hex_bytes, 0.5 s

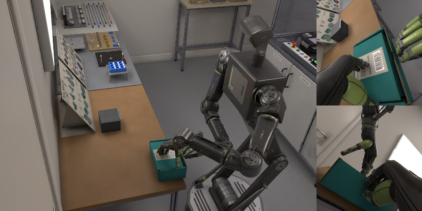R 192 1226 1222, -86 48 -18, -47 -88 -12, 5, tips 15 37 124, 21 57 125, 4 57 125, -13 58 122, -28 60 110. L 110 1184 1154, -2 99 -15, 51 -12 -85, 96, tips 15 12 123, 21 -104 125, 4 -106 125, -12 -107 122, -28 -104 102. Base. Camera 1278, 2 60 80, 100 -4 0

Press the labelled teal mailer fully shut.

80688B8E3800800800F0B8008008008008008008008008008008008008008008008087FB80880080080000B8008008008008008007F77F2803800800800800800800800800800
